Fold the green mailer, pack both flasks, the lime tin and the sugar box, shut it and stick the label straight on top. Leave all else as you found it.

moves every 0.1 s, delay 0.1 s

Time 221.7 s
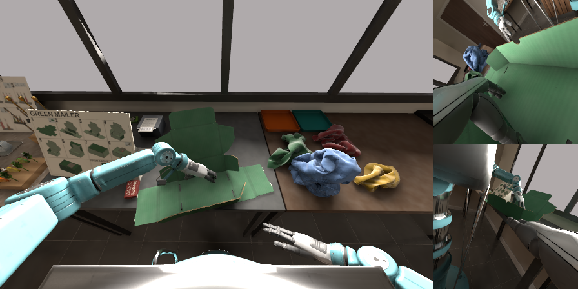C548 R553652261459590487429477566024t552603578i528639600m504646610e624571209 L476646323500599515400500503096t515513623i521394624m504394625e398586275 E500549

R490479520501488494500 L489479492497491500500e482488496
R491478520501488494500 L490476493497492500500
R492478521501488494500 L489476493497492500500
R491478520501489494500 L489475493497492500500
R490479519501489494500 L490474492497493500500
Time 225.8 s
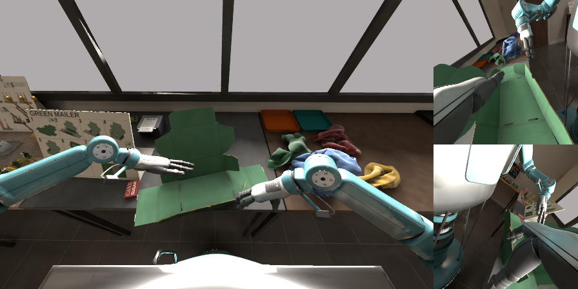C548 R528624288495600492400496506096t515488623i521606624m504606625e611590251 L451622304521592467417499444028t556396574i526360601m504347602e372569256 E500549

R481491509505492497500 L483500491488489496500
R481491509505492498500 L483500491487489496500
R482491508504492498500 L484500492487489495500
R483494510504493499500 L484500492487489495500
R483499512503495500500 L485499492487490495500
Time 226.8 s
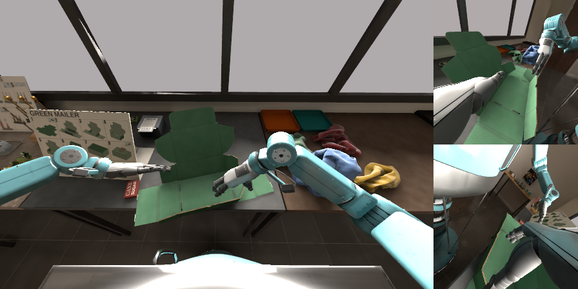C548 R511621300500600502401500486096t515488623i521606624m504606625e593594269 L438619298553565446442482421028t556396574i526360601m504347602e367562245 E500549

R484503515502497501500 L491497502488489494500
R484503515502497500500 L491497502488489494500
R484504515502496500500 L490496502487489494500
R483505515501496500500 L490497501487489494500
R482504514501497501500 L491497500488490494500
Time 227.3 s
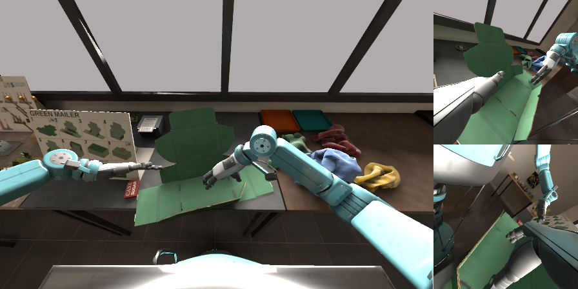C548 R502623308499600505402500479096t515488623i521606624m504606625e584594276 L434616299570546446456468416028t556396574i526360601m504347602e366561242 E500549

R484505513502497501500 L492497500488490494500
R488509511 L492497501488489494500
R492514508501499500500 L492497502488489495500
R496518503 L492498502488489495500
R498521501 L492500506488489494500
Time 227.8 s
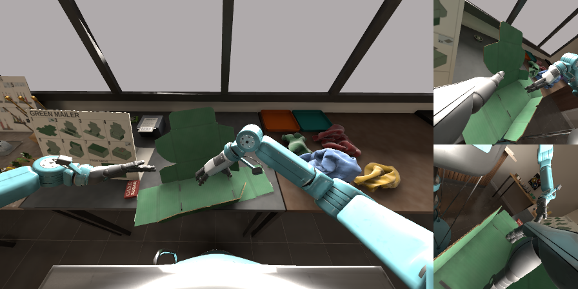C548 R495629314498600507403500475096t515488623i521606624m504606625e575594279 L430614300585525454470452417028t556396574i526360601m504347602e365558239 E500549

R499521500 L493504511488489494500
R499522500 L495507513488490494500
R499521501 L496508513488490494500
R500514501 L497505508492493496500
L499502503497497498500
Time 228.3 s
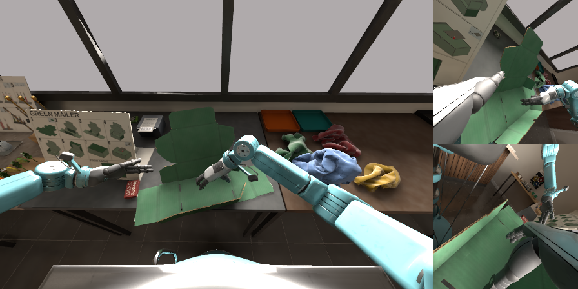C548 R495639314498600507403500475096t515488623i521606624m504606625e574597277 L427616306594508467478439424028t556396574i526360601m504347602e366563241 E500549

hold
L500500500
R500500500
R500504500 L500502501499499500500
R500508501 L501505502498498499500
R500510500 L501507504497498498500
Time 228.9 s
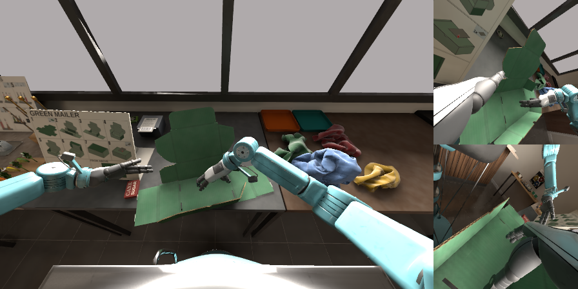C548 R495641314498600507403500475096t515488623i521606624m504606625e574597276 L427617306595506469479438425028t556396574i526360601m504347602e366564241 E500549

R500510500 L501508505497498497500
R500510499 L500508504498498497500
R500510499 L501508503498498498500
R500511499 L501508503497498498500
R499510500 L501508504497498498500
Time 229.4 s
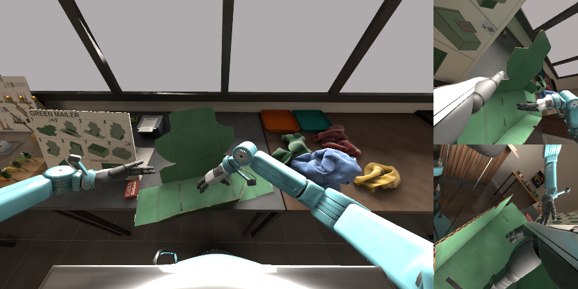C548 R495646314498600507403500475096t515488623i521606624m504606625e573598275 L428620308596501472479436427028t556396574i526360601m504347602e368567242 E500549

R499510500 L501508504497498498500
R500509501 L501507504498498498500
R500510501 L501507504498498498500e506512500
R500513501 L500508504497498498500
R501514500 L500507503
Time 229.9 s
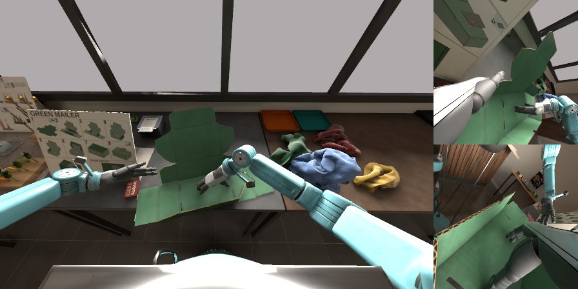C548 R494650315496600507403498475096t515487623i521606624m505605624e572600275 L428625311597495476479433429028t556396574i526360601m504347602e371574244 E500549

Rm498501502 L500503502499499499500
R502513500m498502502
Rt500502501
Rm498503502
Rt500503501m497503502
Rm497504502 L499501502
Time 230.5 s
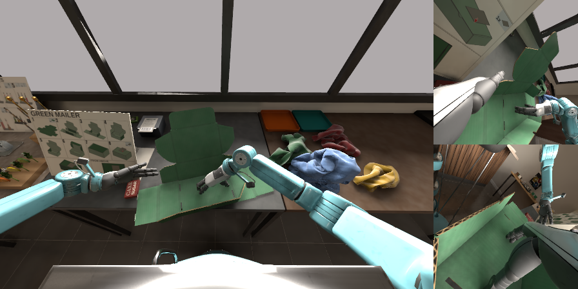C548 R494650315495600507403497475096t515486623i521606624m505605625e572600275 L428625311597494476479432430028t556396574i526360601m504347602e371575244 E500549

Rt500503501 L498501503
Rt500503501
Rt500503501m496504501
hold
Rt500504501m496505501
L499502504
L498505510499500498500e508513505
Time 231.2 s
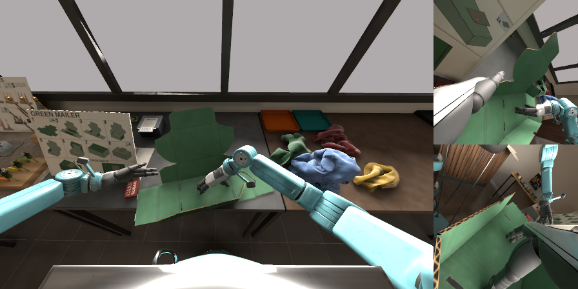C548 R494649315495600507403497475096t515487623i521606624m505605626e572600275 L428626312597494476479432430028t556396574i526360601m504347602e371575245 E500549

L499508514498500497500
Rm496505500 L504507513e512517507
Rm496506500 L510504510499500498500
L515502507
Rm496505500 L515501504500500499500
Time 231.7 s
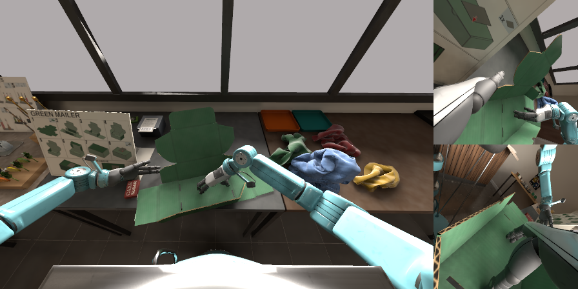C548 R494649315495600508403497475096t515487623i521606624m504607625e572600275 L432628317597490476476432431028t556396574i526360601m504347602e377582248 E500549

Rt500505501 L512500499502501500500
Rt500505502 L508499493504503501500
Rm497503501 L505499489506504503500
Rm498502501 L503499486507505504500
L503498485507506504500
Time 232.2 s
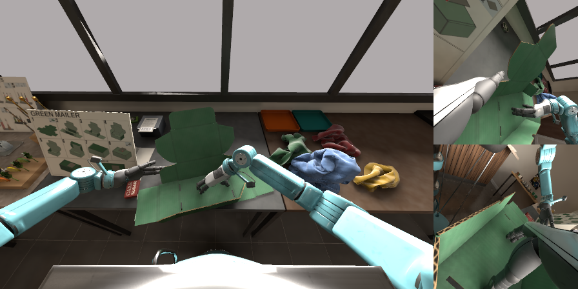C548 R494650315495600508403498475096t515487623i521606624m503609625e572600275 L436627313596494472475436427028t556396574i527359601m504347602e376582246 E500549

Rt500506501m499501501 L502499485508506504500
Rm499500501 L502500486508507503500i499497496
L502500486508507503500i499497495
Rm500499502 L502500487508507504500i499497495
Rm500498502 L503500486508507504500i499497495
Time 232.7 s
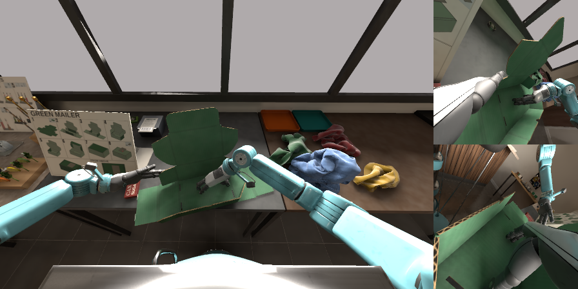C548 R494650315496600508403498475096t516487622i521606624m503609625e572600275 L437627304591508460470447421029t556396574i527358599m504347602e372578241 E500549

Rt500507502 L504500486508507504500i500497495
Rt500508502m500497502 L505501485507507503500i500497495
Rm500496502 L506502486507505503500i501498495
Rt499507501 L508503488506504502500i501498495
Rt499506501m500496502 L510502491504504502500i502498495
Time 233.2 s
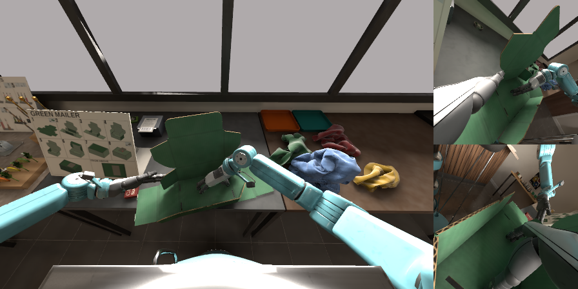C548 R494649315495600508403497475096t516487622i521606624m504609625e572600275 L439628297587519454466455417031t556396574i526354594m504346602e370575239 E500549

Rm500495502 L511502493503505501500i502499495m500500499
Rm500494501 L514501496502505501500i501501499
Rt498506501m500493501 L517501498501505500500i500505507m500501501
L518501501500506500500i499502506
Rm500493502 L518501504500507500500i499502506
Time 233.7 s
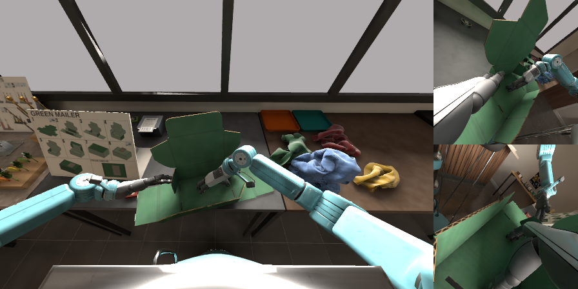C548 R494650315496600508403498475096t516487622i521606624m504609624e572600275 L448628293582523447459458419031t556396574i527355594m504346601e372578240 E500549

Rm500492502 L518501508500510500500
Rm500491503 L515501508500510500500i500501502
Ri500499500 L508500506m501501501
Rm500491503 L502500503500502500500
Rm500490503
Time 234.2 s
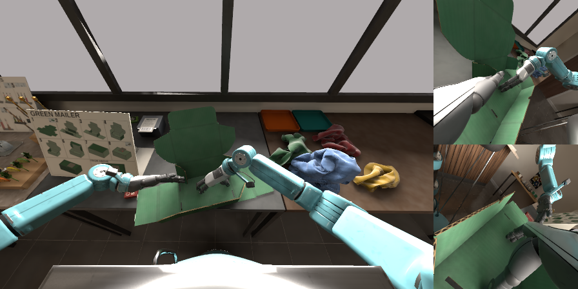C548 R494650315496600508403498475096t515487622i521604625m504609625e572600275 L453628295575523438450458424029t556396574i527356597m505347602e376582246 E500549

hold
Ri500503499m501490503
Ri500504499
Rm501489503 Lm500499500
Ri500504499
Ri500501500 L492501498500499500500
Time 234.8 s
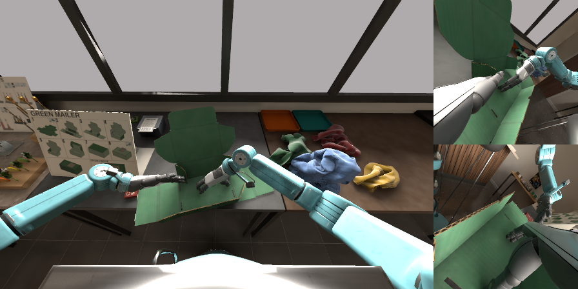C548 R494649315495600508403498475096t515487622i521607624m504608625e572600275 L453628295575523438450458424030t556396574i527357597m505347602e376582246 E500549

Ri500499500 L478501494501497500500m499502502
Rt498507501m500488502 L467500490502495500500m499503503
L463500487503495501500m499502502
L467501482504496502500m500498497
Rm501488502 L474504478507498503500
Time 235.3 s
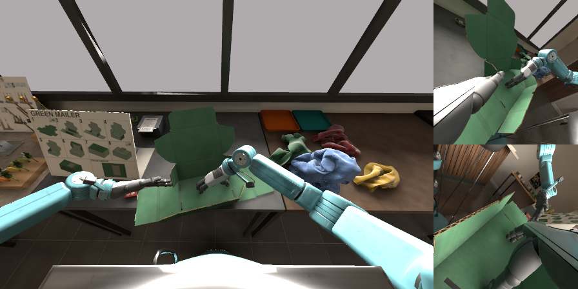C548 R494649315496600508403498475096t515487622i521606624m504608625e572600275 L440628290579527444456461419028t556396574i527357597m504349605e371576239 E500549

L480508475510499504500
Rm501487502 L484509473512500505500
Rm501487503 L490510471512501505500
L499510469511502505500
L504511467510503505500
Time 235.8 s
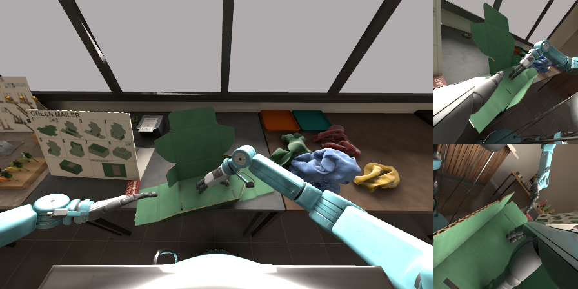C548 R494649315496600508403498475096t515488622i521606624m504607625e572600275 L432634274576545453460475412030t556396574i527357597m504347602e364560228 E500549

L506512466510503505500e495479499
L505511469509503505500
L504510474507503505500
Rm501487502 L505508478507503504500
Rt499506501 L508509477508502504500e501502484
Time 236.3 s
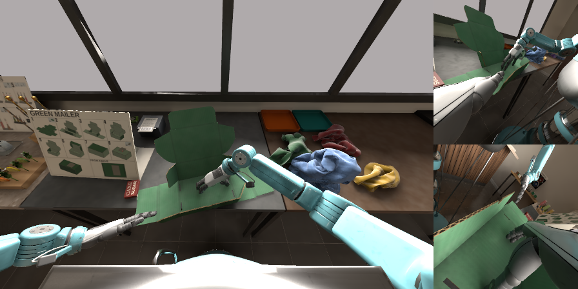C548 R494649315495600508403497475096t515488622i521606624m504607625e572600275 L434639260569557457457484411030t556396574i527357597m504347602e362552228 E500549

Rm500486502 L513511474508502505500e503509473
L513509478507501504500
L507505490i500501500
Rt500506502
Rt501506502 Li502500499
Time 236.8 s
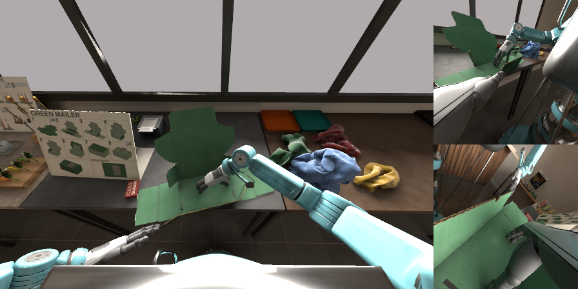C548 R493649315495600508403498475096t514487622i521606624m504606625e572600275 L439643251565566463457492410029t556396574i525357597m504347602e364555218 E500549

Rm501487503
L502500501i502501501
L507501503500502501500i503501501
Rt501506501 L512502506501502501500i503501501e502509501
L512502510i502500500
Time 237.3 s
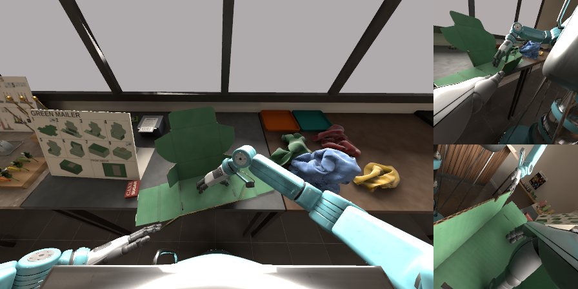C548 R494649315495600508403497475096t513488622i521606624m504603626e572600275 L440644251565566463456492410029t556396574i527359599m504347602e364556219 E500549

Rm501493502 L511502511
Rt503503501m501495502 L506500514498501500500i502498498e500508508
Rm502496502 L500499517496500499500i501499499
Rt504503501m502497502 L499497517495499498500
Rm502498502 L499496517494499497500i499498499
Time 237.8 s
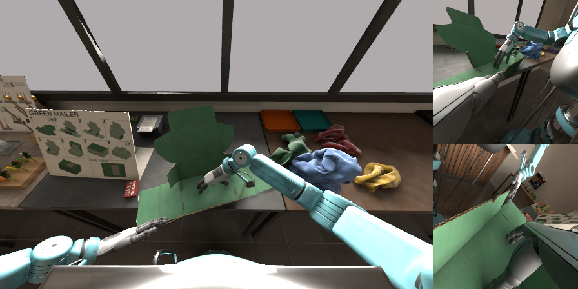C548 R493648315495600508403497475096t513489622i521606624m504601626e572599275 L443643257566565461456490411029t556396574i528358598m504347602e364560220 E500549

Rm501499501 L500496516494499496500
Rt505503500m501500501 L500495516494500496500
Rm501501501 L501495516493500496500i499500500
Rm501502501 L503495515492500496500i500499498
Rt505502501m501502501 L506494514492500496500i500499498
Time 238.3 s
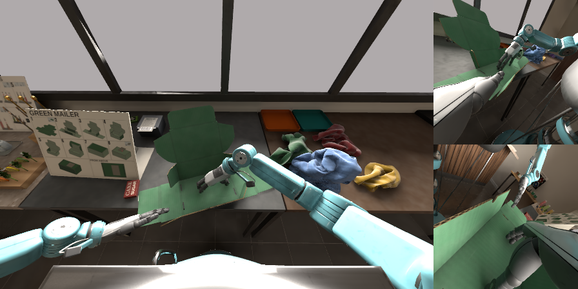C548 R494648315495600509403497475096t514490622i521606624m504603626e572599275 L444640266570554454456482412030t556396574i527356597m504347602e365565225 E500549

Rt506502501m501503501 L509494512491499496500i500501500
L510493512491499496500
Rt506502501m501504501 L510493511491500496500
Rm501505501 L511494511492500496500
Rt507502501m501506501 L512495510492501497500
